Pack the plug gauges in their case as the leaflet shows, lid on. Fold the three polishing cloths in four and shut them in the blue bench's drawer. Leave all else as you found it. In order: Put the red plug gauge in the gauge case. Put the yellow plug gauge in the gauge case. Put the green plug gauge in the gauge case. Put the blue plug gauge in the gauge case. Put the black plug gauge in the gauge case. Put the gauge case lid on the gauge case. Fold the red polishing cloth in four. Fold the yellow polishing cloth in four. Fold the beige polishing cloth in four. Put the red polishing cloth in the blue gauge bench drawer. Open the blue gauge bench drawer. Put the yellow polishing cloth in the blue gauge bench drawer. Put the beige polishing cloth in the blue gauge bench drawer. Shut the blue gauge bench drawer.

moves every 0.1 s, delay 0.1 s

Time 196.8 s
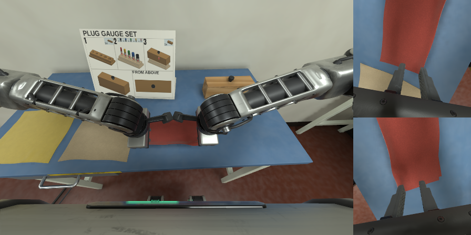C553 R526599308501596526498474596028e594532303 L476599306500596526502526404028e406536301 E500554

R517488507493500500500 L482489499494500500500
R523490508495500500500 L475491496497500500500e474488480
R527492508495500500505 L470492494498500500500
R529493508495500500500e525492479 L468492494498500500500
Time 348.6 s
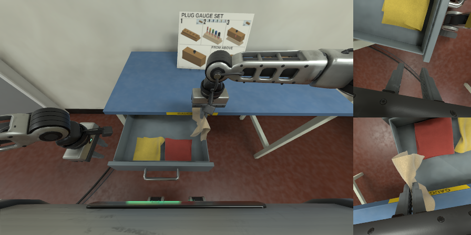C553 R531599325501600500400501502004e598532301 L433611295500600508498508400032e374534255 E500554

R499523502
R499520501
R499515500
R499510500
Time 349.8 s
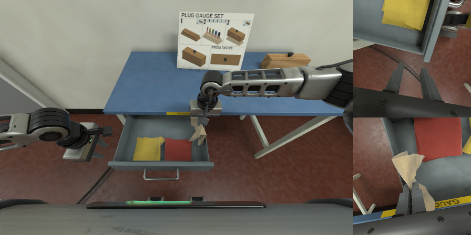C553 R530611325500600500400500502004e596539302 L433611295500600508498508400032e374534255 E500554

R498506501
R497510501500500501500
R495513502
R492513502500500499500
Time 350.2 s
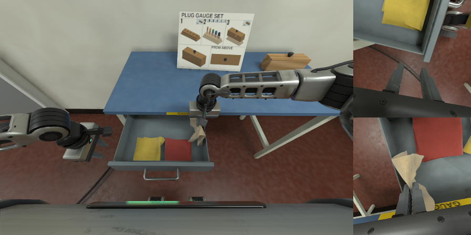C553 R529615326500600500400500502004e595540302 L433611295500600508498508400032e374534255 E500554

R489511502501500497500
R487509502501500496500
R485508502500500496500
R485508502500500496500
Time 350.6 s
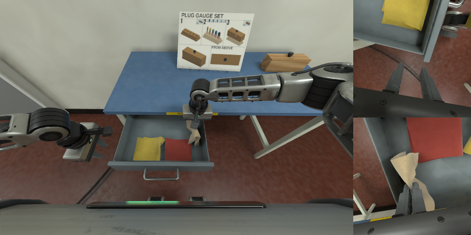C553 R524620327504600501400504502004e589543304 L433611295500600508498508400032e374534255 E500554

R485507502500500495500
R485507503500500495500
R484508502500500496500
R485508501500500496500
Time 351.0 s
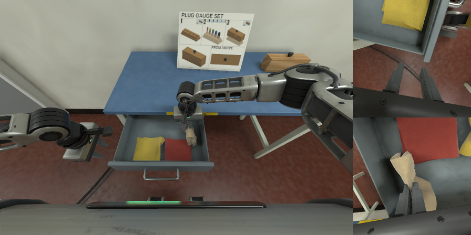C553 R517623328511599500401511502004e578545308 L433611295500600508498508400032e375534255 E500554

R486509501500500495500
R486509501500500495500
R486509501500500496500
R486510501501500496500
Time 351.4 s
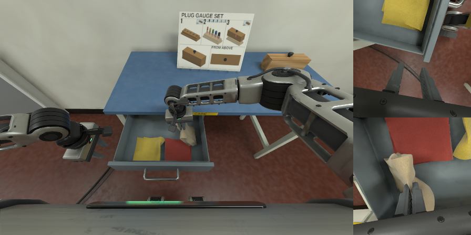C553 R511627329518598500402518502004e567548309 L433611295500600508498508400032e375534255 E500554

R486510501501500496500
R486510501500500496500
R487511501500500496500
R487511501500500496500
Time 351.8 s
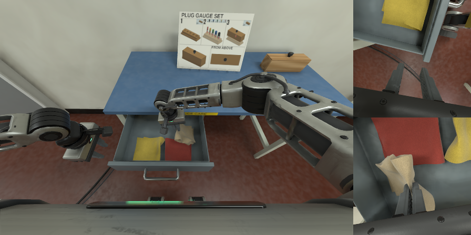C553 R505632329524597500403524503004e556551309 L433611295500600508498508400032e374534255 E500554

R486511501500500496500
R486511500500499497500
R486512499500499497500
R487511500501500496500
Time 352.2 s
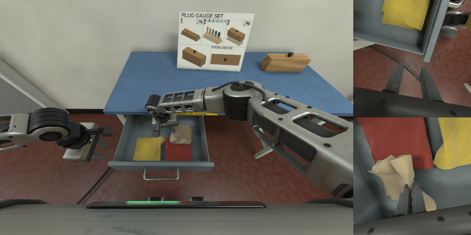C553 R499637330530595499405530502004e545555306 L433611295500600508498508400032e375534255 E500554

R487511500501500496500
R488510501500500497500
R489510500500500498500
R491508500500500498500
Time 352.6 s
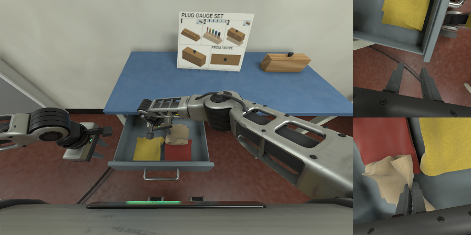C553 R493642330535594499406535502004e533558301 L433611295500600508498508400032e375534255 E500554

R494505500
R497502500
hold
hold
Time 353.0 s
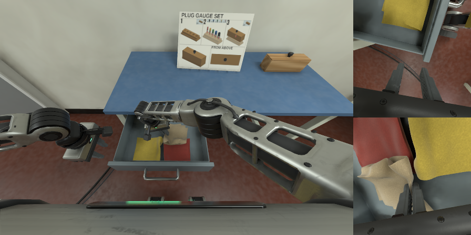C553 R491644330536593499407536502004e527560297 L433611295500600508498508400032e374534255 E500554

hold
R498499500500500502514
R496497500500500504518
R494496501500500505500
R494494500500500505504
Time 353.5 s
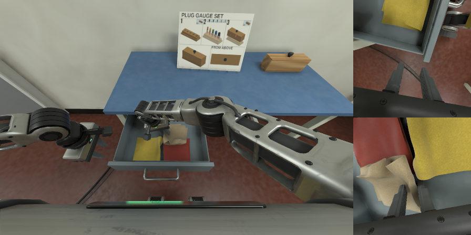C553 R490643330533594499406533502022e528559298 L433611295500600508498508400032e374534255 E500554

R493490499500500505500
R492485500500500505500
R493480500500500506500
R495476500500500507500
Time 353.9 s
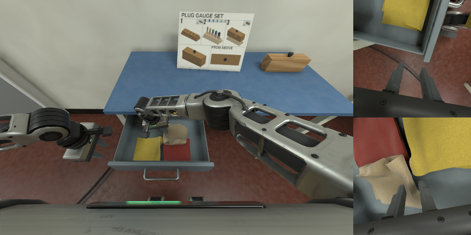C553 R487638330526597500403526502026e532557302 L433611295500600508498508400032e374534255 E500554

R498470500500500508500
R501466500500500508504
R506464500500500507500
R512465500500500506506
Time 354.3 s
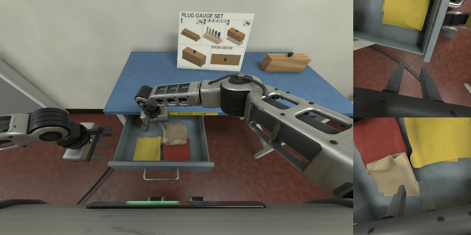C553 R486625330514599500401514502029e543550308 L433611295500600508498508400032e374534255 E500554

R519468498499500506500
R525473495499500505505
R531478494500500505500
R536482494500500504505
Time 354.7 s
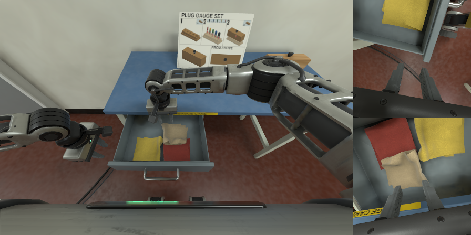C553 R493611329505600501400505502040e560542311 L433611295500600508498508400032e374534255 E500554

R539487493499500502500
R539490492499500501505
R539492492
R539493493500500499505
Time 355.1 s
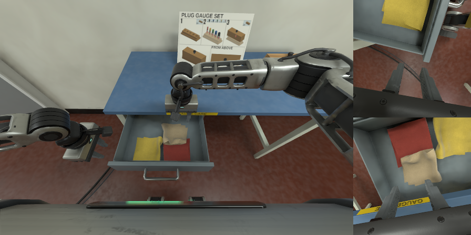C553 R510604325500600501400500502050e580538309 L433611295500600508498508400032e374534255 E500554

R539493494
R540494494499500500505
R540495494
R540495495500500499504
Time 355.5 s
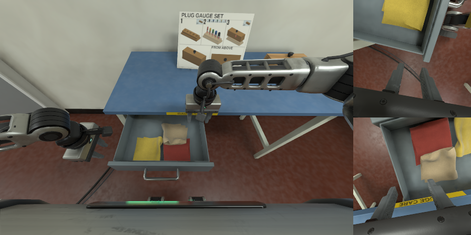C553 R528601322500600501400500502060e596536302 L433611295500600508498508400032e375534255 E500554

R539496495500500499500
R539498494500500500505
R540498493
R540497493499500499505
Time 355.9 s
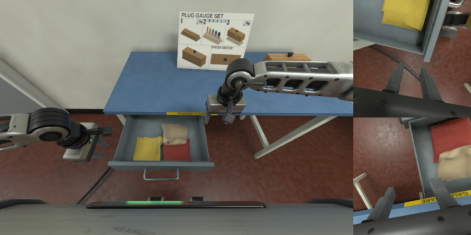C553 R545599319500600501400500502069e611534291 L433611295500600508498508400032e375534255 E500554

R539498493
R538499493500500500504
R537500494
R534500496
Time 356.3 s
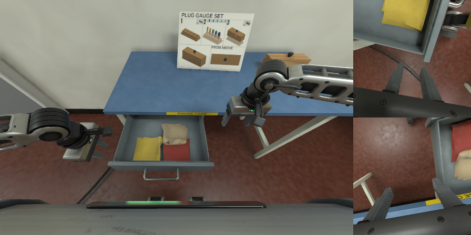C553 R563599316500600501400500502078e622532276 L433611295500600508498508400032e374534255 E500554

R526501497
R517501498
R508500499
R502500500500500500505
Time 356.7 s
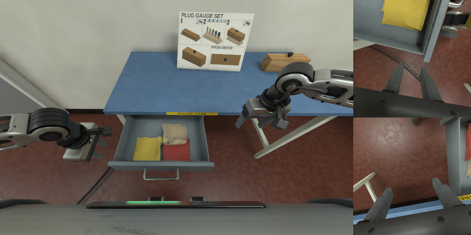C553 R575599314500600501400500502078e627531266 L433611295500600508498508400032e374534255 E500554

R500500500
hold
R500500500500501499497
hold
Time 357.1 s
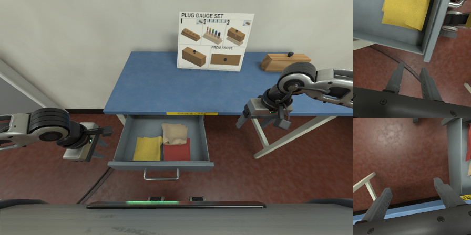C553 R575599314500600501400500502083e628531266 L433611295500600508498508400032e374534255 E500554

R500500500500500500500
hold
hold
L506500500
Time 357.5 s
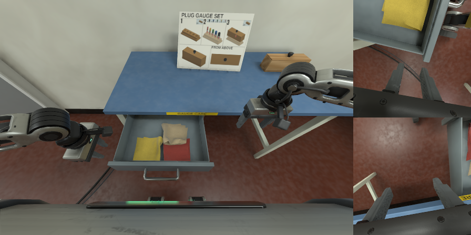C553 R575599314501600501400501502080e627531266 L433611295500600508498508400032e374534255 E500554

L514501499
L522502499
L529502498
L534503497
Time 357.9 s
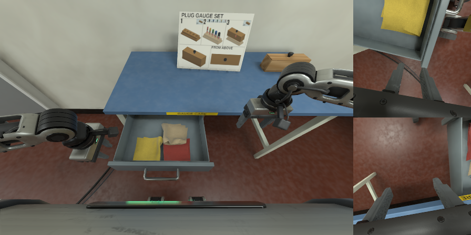C553 R575599314501600501400501502080e627531266 L439611295500600508498508400032e376537260 E500554

L536504497
L537504497
L537504496e526518537
L536505493499500500500
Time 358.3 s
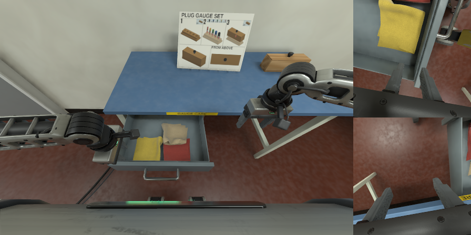C553 R575599314501600501400501502080e627531266 L455613293500600508498508400032e385546276 E500554

L536505490498500500500
L535506488496500500500
L534506487496500500500
L531506485497500500500
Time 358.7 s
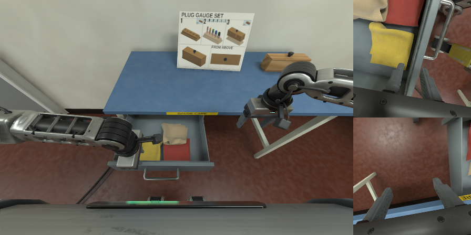C553 R575598314501600501400501502080e627531266 L471615289500600504498504400032e399554290 E500554

L527507482497500500500
L521508478
L515508475
L510506480
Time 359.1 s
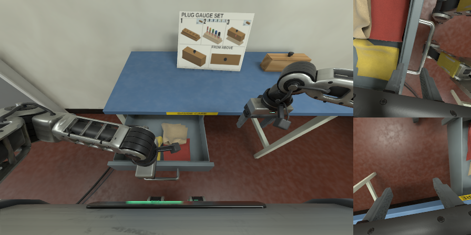C553 R575598314501600501400501502080e627531266 L482618281499600500498500400032e412562295 E500554

L505504486
L502502493
hold
hold
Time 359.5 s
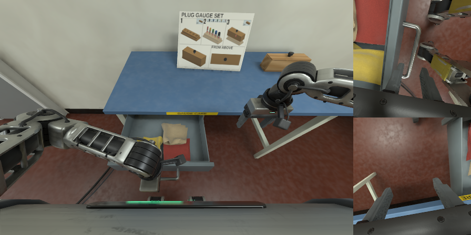C553 R575598314501600501400501502080e627531266 L485620274500600500498500400032e416567295 E500554

L501499506500500500496
L502498513500500500488
L503497521
L503496528499500499491
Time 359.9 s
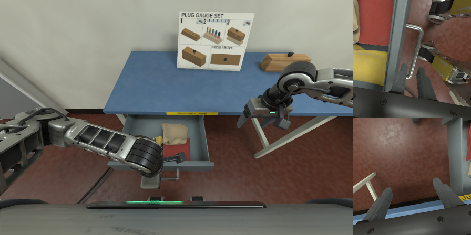C553 R575598314501600501400501502080e627531266 L486620276500600500498500400020e416566295 E500554

L504497532
L505498534
L506501534e505490508
L507505534500500500497
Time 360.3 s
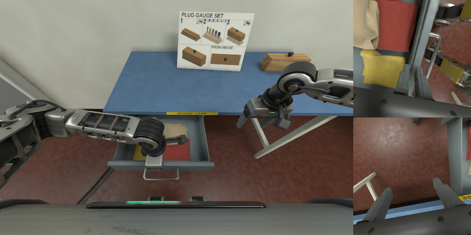C553 R575598314501600501400501502080e627531266 L488618290500600499498499400011e416561298 E500554

L508506534501500500505
L508507533
L507510531
L506513528
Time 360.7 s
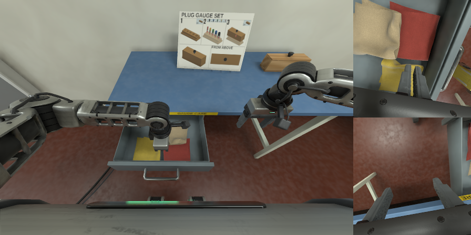C553 R575598314501600501400501502080e627531266 L491621305500600500498500400006e420559301 E500554

L504519522
L502523515500500500504
L501520509500500500504
L501513506501500500496
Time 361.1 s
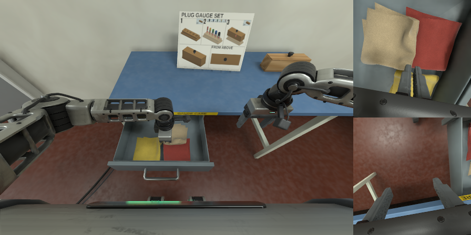C553 R575598314501600501400501502080e627531266 L493629315500600499498499400011e424561301 E500554

L500506503
hold
hold
L500500500
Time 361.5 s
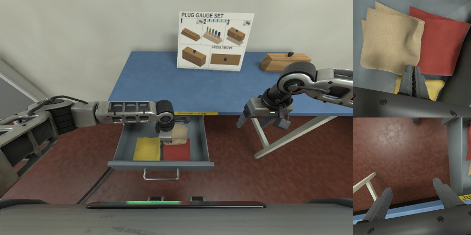C553 R575598314501600501400501502080e627531266 L493633317500600500498500400003e425563301 E500554

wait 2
L500501500
L500502500
L500503500
L499504500
L499505500
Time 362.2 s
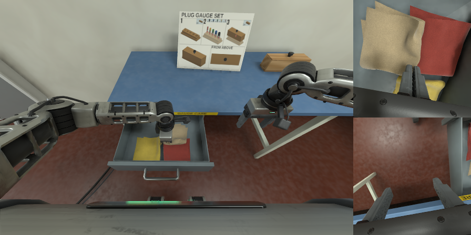C553 R575598314501600501400501502080e627531266 L493633317500600500498500400003e425563301 E500554

L499506500
L499506500
L498505500
L498505501
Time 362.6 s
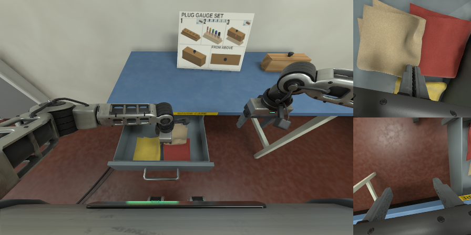C553 R575598314501600501400501502080e627531266 L493636317500600500498500400003e425564300 E500554

L499506501
L499506500
L499505500
L498505500
